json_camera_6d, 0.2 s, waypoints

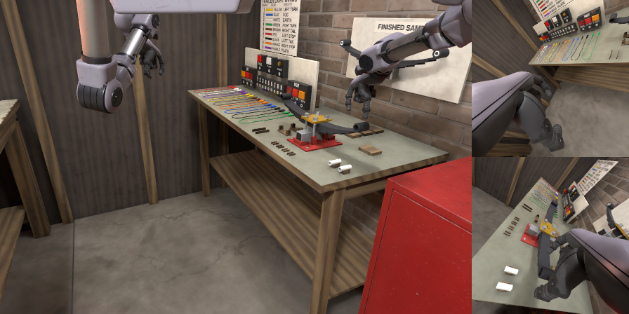R 389 -149 1009, 6 90 43, -16 -42 89, 48, tips 15 3 125, 24 89 126, 5 43 74, -11 40 66, -27 37 60. L -302 -302 1173, 1 91 42, -20 41 -89, 38, tips 15 -10 115, 24 -82 117, 5 -43 74, -11 -40 66, -27 -38 59. Base. Camera 1353, -1 -91 -41
{"right": {"position": [0.389, -0.149, 1.009], "rotation": [-0.985, 0.123, -0.124, -0.165, -0.420, 0.892], "gripper": 0.048, "thumb": [0.015, 0.003, 0.125], "index": [0.024, 0.089, 0.126], "middle": [0.005, 0.043, 0.074], "ring": [-0.011, 0.040, 0.066], "little": [-0.027, 0.037, 0.060]}, "left": {"position": [-0.302, -0.302, 1.173], "rotation": [0.980, 0.078, -0.185, -0.201, 0.408, -0.891], "gripper": 0.038, "thumb": [0.015, -0.010, 0.115], "index": [0.024, -0.082, 0.117], "middle": [0.005, -0.043, 0.074], "ring": [-0.011, -0.040, 0.066], "little": [-0.027, -0.038, 0.059]}, "base": [0.000, 0.000, 0.000]}

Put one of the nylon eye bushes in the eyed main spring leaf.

{"right": {"position": [0.376, -0.141, 0.998], "rotation": [-0.979, 0.148, -0.140, -0.191, -0.424, 0.885], "gripper": 0.039, "thumb": [0.014, 0.011, 0.125], "index": [0.023, 0.081, 0.126], "middle": [0.005, 0.043, 0.074], "ring": [-0.011, 0.040, 0.066], "little": [-0.027, 0.038, 0.059]}, "left": {"position": [-0.302, -0.302, 1.173], "rotation": [0.980, 0.079, -0.184, -0.201, 0.408, -0.891], "gripper": 0.038, "thumb": [0.016, -0.010, 0.115], "index": [0.024, -0.082, 0.117], "middle": [0.005, -0.043, 0.074], "ring": [-0.011, -0.040, 0.066], "little": [-0.027, -0.038, 0.059]}, "base": [0.000, 0.000, 0.000]}
